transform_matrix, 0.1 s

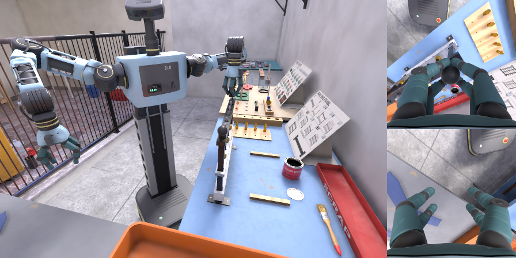R 272 -458 222, 0 0 -100, 18 98 0, 59, tips 19 -38 131, 19 37 131, -19 37 131, -19 -37 131. L 292 300 329, 0 0 -100, -16 99 0, 0, tips 19 6 131, 19 -10 131, -19 -7 131, -19 10 131. Base. Camera 970 -341 618, -76 45 -47, 53 85 -3
right matrix: -0.983 0.181 -0.001 0.272 0.181 0.983 0.004 -0.458 0.002 0.004 -1.000 0.222; gripper: 0.059; thumb: 0.019 -0.038 0.131; index: 0.019 0.037 0.131; middle: -0.019 0.037 0.131; ring: -0.019 -0.037 0.131
left matrix: -0.988 -0.155 -0.003 0.292 -0.155 0.988 0.003 0.300 0.003 0.003 -1.000 0.329; gripper: 0.000; thumb: 0.019 0.006 0.131; index: 0.019 -0.010 0.131; middle: -0.019 -0.007 0.131; ring: -0.019 0.010 0.131
base: 0.000 0.000 0.000

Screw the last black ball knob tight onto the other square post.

right matrix: -0.983 0.181 -0.001 0.272 0.181 0.983 0.004 -0.458 0.001 0.004 -1.000 0.222; index: 0.019 0.038 0.131; middle: -0.019 0.038 0.131; ring: -0.019 -0.038 0.131
left matrix: -0.988 -0.155 0.004 0.292 -0.155 0.988 -0.006 0.303 -0.003 -0.007 -1.000 0.322; thumb: 0.019 0.005 0.130; index: 0.019 -0.009 0.131
base: 0.000 0.000 0.001
